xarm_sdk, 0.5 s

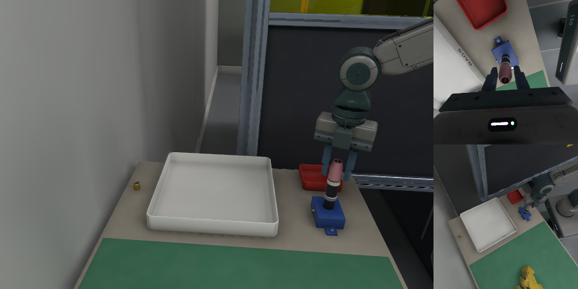R 432 -1 124, 1 0 -100, -100 7 -1, 34. Camera 438 699 523, 32 -83 -46, -93 -37 2
arm.set_servo_cartesian([431.5, -1.0, 124.1, -179.4, 0.1, -94.1])
arm.set_gripper_position(267)

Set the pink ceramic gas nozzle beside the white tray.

arm.set_servo_cartesian([432.3, -0.8, 123.9, -179.6, -0.2, -95.7])
arm.set_gripper_position(112)
